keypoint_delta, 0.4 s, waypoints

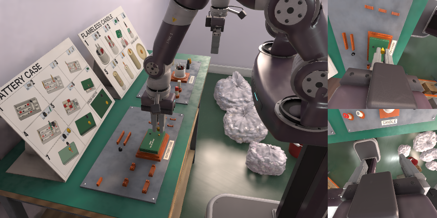R 208 419 1043, 0 100 0, 18 0 98, 94. L -14 545 673, 0 100 0, 97 0 -24, 12. Camera 1418, 0 58 82, 100 0 0

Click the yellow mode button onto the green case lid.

R500500500500500500500500500 L501511497490499501512499495
